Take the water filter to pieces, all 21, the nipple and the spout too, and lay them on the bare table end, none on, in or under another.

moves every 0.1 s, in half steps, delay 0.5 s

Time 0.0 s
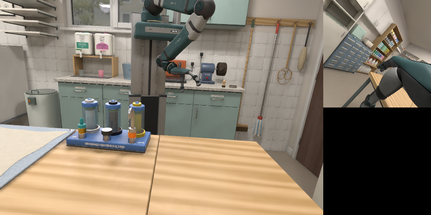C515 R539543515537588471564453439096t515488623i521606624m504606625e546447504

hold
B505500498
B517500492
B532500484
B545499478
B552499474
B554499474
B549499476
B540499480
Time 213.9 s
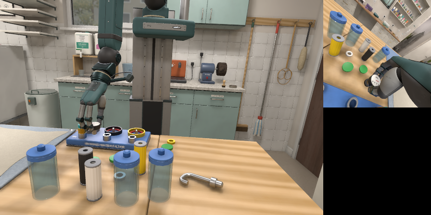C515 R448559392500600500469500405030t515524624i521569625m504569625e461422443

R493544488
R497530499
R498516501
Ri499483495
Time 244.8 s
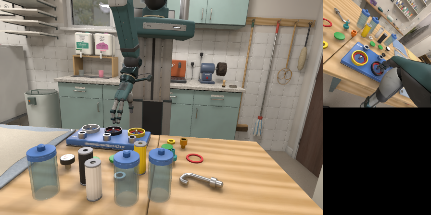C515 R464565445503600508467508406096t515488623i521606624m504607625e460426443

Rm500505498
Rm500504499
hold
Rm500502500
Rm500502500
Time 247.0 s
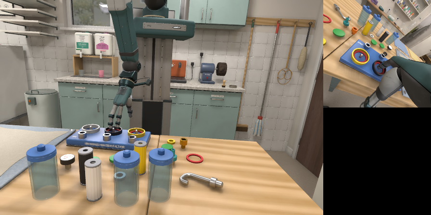C515 R464570443503600508468509406096t515488623i521606624m504624622e460431443

R502504506m502497502
hold
Rm502498502
R503502503
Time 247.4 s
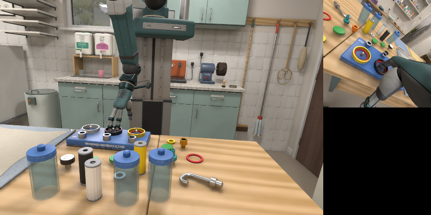C515 R464573443503600508468508406096t515488623i521607624m504624621e460434443

Rm502497502
Rm502495503
Rm502505498
Rm501507497
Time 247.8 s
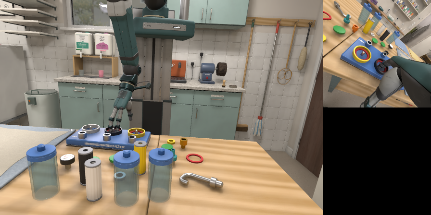C515 R464573444503600507468508406096t515488623i522608623m504625621e459434443

hold
Rm500506496
Ri500498501m499506496
Rm498506496
Rm497506496
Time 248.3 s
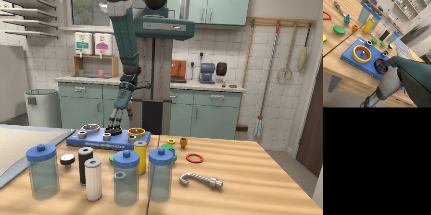C515 R464573444503600507468508406096t515488623i522608623m505629620e459434443

Rm496506496
Rm495506496
Ri501497501
hold
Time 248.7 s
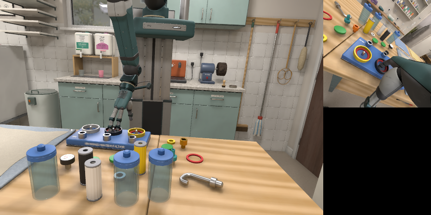C515 R464573444503600508468508406096t515487623i521609623m505633617e460434443

Rm497506496
Rm498506496
Rm499505497
Ri501498501m500505496
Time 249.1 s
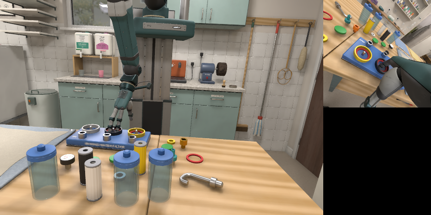C515 R464573444503600508468508406096t515488623i520610622m503634617e460434443

R499498498
Rm501505496
R500496500m501504497
R500492500m501503498
R500488500m500502499
R500484500m498500500
R500480500m497499501
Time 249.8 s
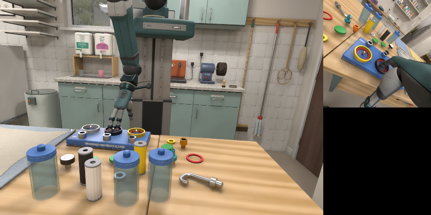C515 R464573444503600508468509406096t515488623i520610622m504634617e460434443

R500480500m496499501
R500482500m497499501
Rm498501500
Rm500503499
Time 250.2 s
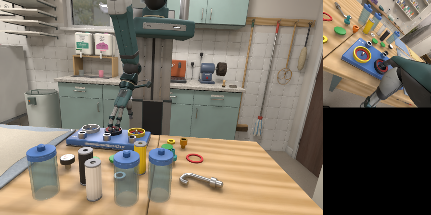C515 R464571444503600508468509406096t515488623i520610622m506634616e460431443

R500500500m502505497
Ri501498501m504505497
Rm504505497
R504492500500498500500m501504497
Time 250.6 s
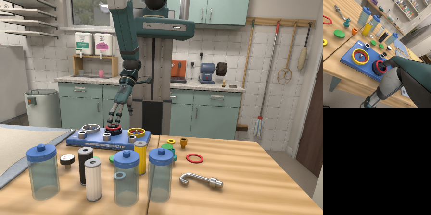C515 R464567444503600508468509406096t515488623i520610623m502632618e460428443

R515476499500494500500m497503498
R537464495500488500500m497503498
R567464492500478500500
R590472490500468500500m497504497
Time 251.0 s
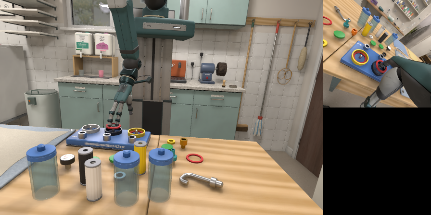C515 R464567444503600508468509406096t515488623i521610622m506635617e460428443

R603484490500464500500
R607494490500464500500
R609500490499464498500m497503498
R611504489499464498500i501498501
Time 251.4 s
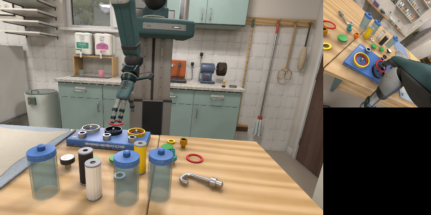C515 R470561443502600508475509404096t515488623i521610623m506635617e468421441

R611510489499466498500
R609518489502468499500
R607524490502468499500
R604534492499472498500
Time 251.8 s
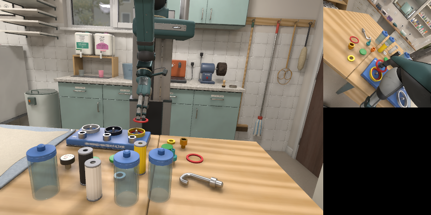C515 R491558441499600509501509400096t515488623i521610622m505635617e490419439

R593546493499476498500
R573556494499482498500
R540560498
R513556501499498498500
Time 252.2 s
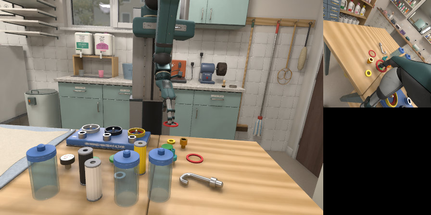C515 R514561439497600509527509404096t515488623i521611622m504635617e512420443

R503542503
R501524502
hold
hold
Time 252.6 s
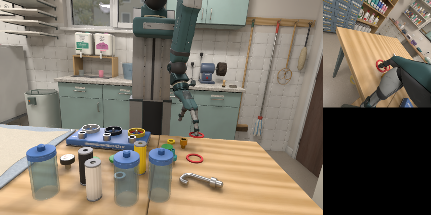C515 R531572437496600508542509410096t515488623i521611622m504635617e523431446

hold
Ri500499501
hold
Ri500499500m499501499
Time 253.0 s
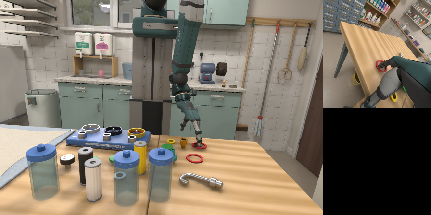C515 R532580437497600508542509410096t515488623i521611622m504635617e524437446

Rt500499500i501500500m501500500
R500498500t500498499m500501500
R500496500t500498499m500501499
R500496500m499501499
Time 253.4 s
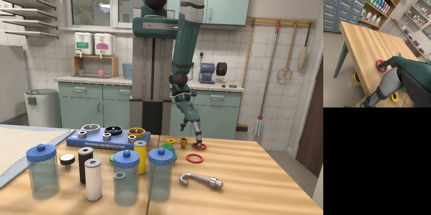C515 R532580437497600508542508410096t515488623i520610622m504635617e524437446

R500492500t500498500i501500500m499494503
R500478500m499491504
R498464501m499492504
R485452501500502500500t500501500i499500500m500490503
